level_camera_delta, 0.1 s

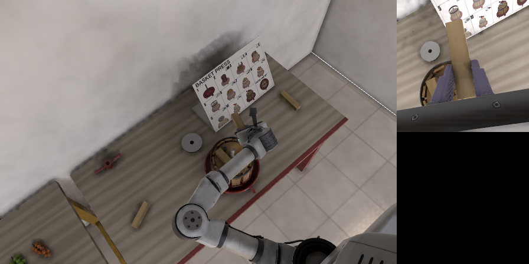R 94 1110 547, -24 79 57, 92 0 39, 27. Base. Camera 2147, -7 90 44, 100 8 0

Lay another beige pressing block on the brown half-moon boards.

R507545473499480501473
